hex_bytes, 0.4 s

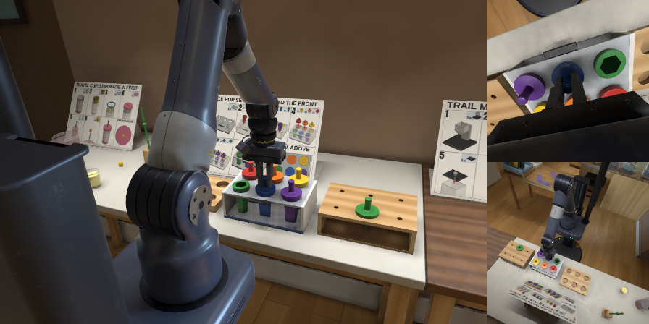R 32 473 846, 0 100 1, -91 0 41, 15. Base. Camera 596, -3 43 90, 100 6 0

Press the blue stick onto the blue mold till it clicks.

7FF7FF8007F58107FF9E5800800800
